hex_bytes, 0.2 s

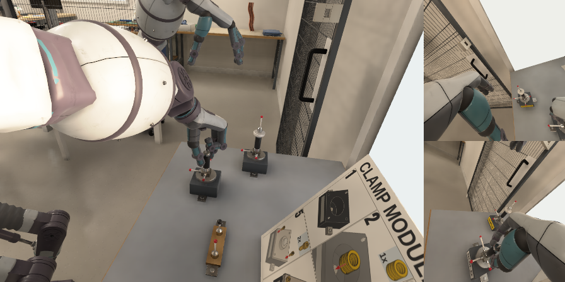R -2 383 553, 0 100 0, 81 0 59, 10, tips 15 37 153, 30 78 155, 9 56 88. L 16 162 734, 0 100 0, -97 0 -24, 119, tips 21 14 152, 30 -130 154, 6 -130 154. Base. Camera 496, 2 52 86, 100 -3 0

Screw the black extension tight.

800800800800800800FFF7CE84C8018377BA802800800800800800800800800800000800800800800800800800800800800800800
